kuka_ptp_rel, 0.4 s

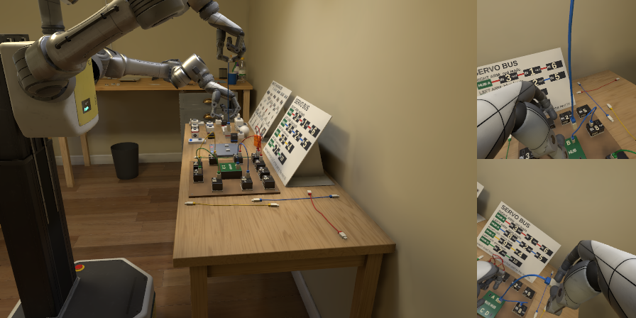R joints 107 54 -72 119 80 -89 89, 598 -50 1204, 0 0 -100, 100 0 0, 0, tips 18 40 122, 19 63 123, 7 49 68, -11 47 60. L joints 64 54 -64 132 42 -72 102, 591 49 990, 0 -42 -91, -100 0 0, 16, tips 16 -28 122, 18 -73 124, 7 -47 80, -11 -43 71. Torso joints 680. Base. Camera 488 -1171 1285, 12 93 -35, 99 -12 1

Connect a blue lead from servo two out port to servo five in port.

L: PTP_REL {A1 0.69, A2 -1.43, A3 -0.30, A4 -3.25, A5 4.57, A6 2.10, A7 -3.02}
L: GRIP(15.8)
